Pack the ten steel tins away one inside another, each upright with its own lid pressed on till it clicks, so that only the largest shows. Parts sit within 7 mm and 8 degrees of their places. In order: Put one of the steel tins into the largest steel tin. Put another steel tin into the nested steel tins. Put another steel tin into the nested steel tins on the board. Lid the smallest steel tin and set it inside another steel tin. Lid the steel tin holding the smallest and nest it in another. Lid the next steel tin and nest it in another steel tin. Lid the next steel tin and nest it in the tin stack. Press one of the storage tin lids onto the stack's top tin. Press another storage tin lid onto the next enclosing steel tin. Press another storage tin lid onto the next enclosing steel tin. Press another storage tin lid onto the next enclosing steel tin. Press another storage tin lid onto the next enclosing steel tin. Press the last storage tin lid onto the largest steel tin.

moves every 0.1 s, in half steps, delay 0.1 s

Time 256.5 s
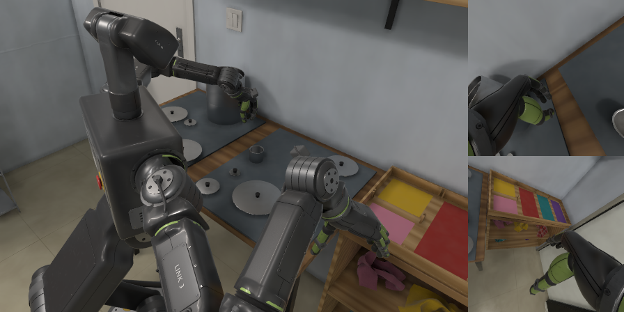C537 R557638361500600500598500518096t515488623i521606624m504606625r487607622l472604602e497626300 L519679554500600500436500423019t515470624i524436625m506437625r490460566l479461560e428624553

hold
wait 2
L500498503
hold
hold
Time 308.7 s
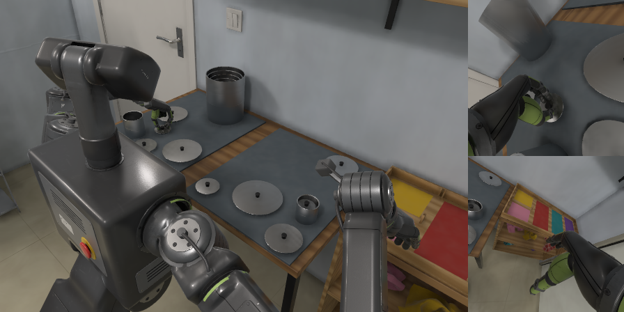C537 R571637360500600500587500550096t515488623i521606624m504606625r487607622l472604602e535626282 L432698566500600500418500442019t515470624i524437625m506437625r490460566l478461559e374633492

hold
Lt500499500
L498508499500500500500i500499500
Lt500495499i499501500m500502499r500500499
Lt501491498i499504499m500504498r500500497l500500497
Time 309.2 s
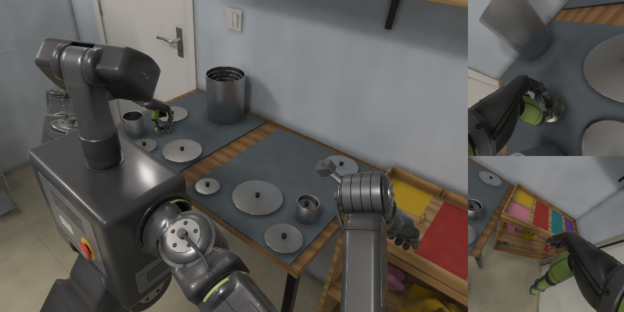C537 R571638360500600500587500550096t515488623i521606624m504606625r487607622l472604602e535626282 L432698566500600500418500442019t515470624i524436625m506437625r490460566l478461559e374633492

L500508500t501487497i499506499m500506498l501500497
Lt501485496i499506498m500506498r500500497
Lt501486496i500504499r500500497l501499498
L502504499i500505498m500506498l500500498
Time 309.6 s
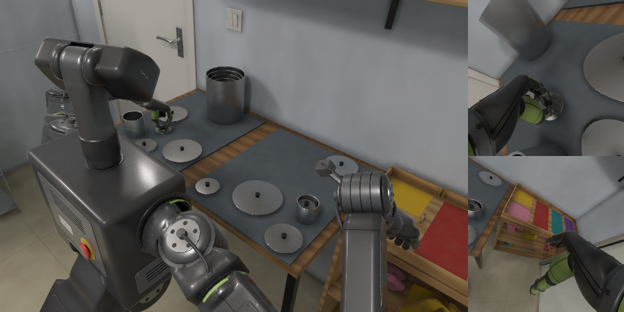C537 R571637360500600500587500550096t515488623i521606624m504606625r487607622l472604602e535626282 L431698566500600500418500442009t516465623i523441624m506441624r490460562l479460556e374633492

Li500505499r500500497l500500498
Lt501488496i499505499r500500497l500500498
L502502499m500506498l500499498
L501500498t501487496r500499498l500499498
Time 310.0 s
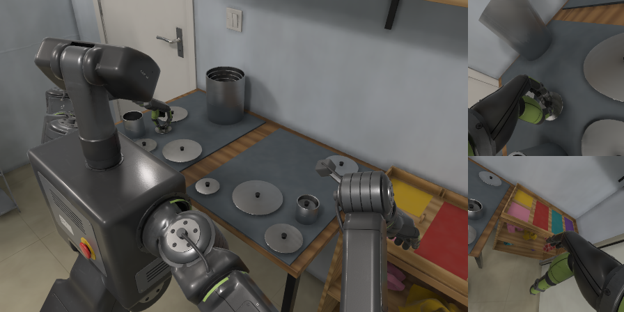C537 R571637360500600500587500550096t515488623i521606624m504606625r487607622l472604602e535626282 L432698566500600500418500442008t516465623i523442624m506441624r490460559l479460554e374633491

Lm500507497l500499498
L500498500
L500496500i499505498r499499499l500499499
L501492502
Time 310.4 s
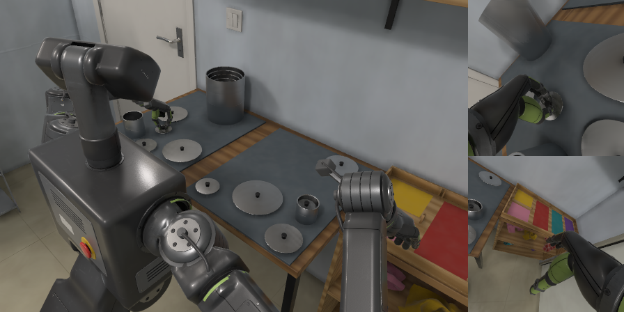C537 R571637360500600500587500550096t515488623i521606624m504606625r487607622l472604602e535626282 L432698566500600500418500442008t516464623i523442624m507441624r490459557l478459551e374633491

L500490500
L500484500r500498499
L499478498
L501462498
